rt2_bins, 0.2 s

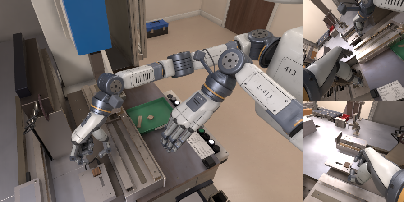R 678 -127 111, 2 47 -88, 100 1 3, 15, tips 17 26 106, 17 68 108, 6 44 74, -10 40 66, -21 39 59. L 440 -49 186, 0 0 -100, -100 0 0, 96, tips 15 12 123, 21 -106 124, 4 -106 125, -13 -107 122, -28 -104 102. Camera 671 225 632, -32 -65 -68, -89 45 -1

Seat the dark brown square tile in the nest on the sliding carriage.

0 132 141 122 128 128 124 213 128 128 128 128 128 128 128 128 128 128 128 128 128 128 128 128 128 128 128 128 128 0 128 128 128 128 128 128 128 128 128 128 128 128 128 128 128
